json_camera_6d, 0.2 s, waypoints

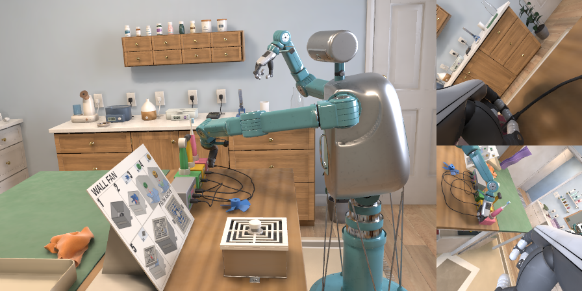R 217 -319 2058, -3 92 39, -87 17 -47, 16, tips 17 25 107, 17 69 108, 6 44 74. L -30 97 1869, -8 96 26, -16 24 -96, 0, tips 20 -36 106, 19 -55 109, 7 -45 63. Base. Camera 580, -5 -97 -25
{"right": {"position": [0.217, -0.319, 2.058], "rotation": [0.498, 0.350, -0.794, -0.867, 0.168, -0.470], "gripper": 0.016, "thumb": [0.017, 0.025, 0.107], "index": [0.017, 0.069, 0.108], "middle": [0.006, 0.044, 0.074]}, "left": {"position": [-0.030, 0.097, 1.869], "rotation": [0.984, 0.120, -0.133, -0.160, 0.243, -0.957], "gripper": 0.000, "thumb": [0.020, -0.036, 0.106], "index": [0.019, -0.055, 0.109], "middle": [0.007, -0.045, 0.063]}, "base": [0.000, 0.000, 0.000]}

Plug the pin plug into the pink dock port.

{"right": {"position": [0.218, -0.319, 2.057], "rotation": [0.498, 0.351, -0.793, -0.867, 0.168, -0.470], "gripper": 0.016, "thumb": [0.017, 0.025, 0.107], "index": [0.017, 0.069, 0.108], "middle": [0.006, 0.044, 0.074]}, "left": {"position": [-0.025, 0.096, 1.868], "rotation": [0.985, 0.112, -0.133, -0.157, 0.245, -0.957], "gripper": 0.000, "thumb": [0.021, -0.052, 0.097], "index": [0.023, -0.038, 0.096], "middle": [0.007, -0.045, 0.063]}, "base": [0.000, 0.000, 0.000]}
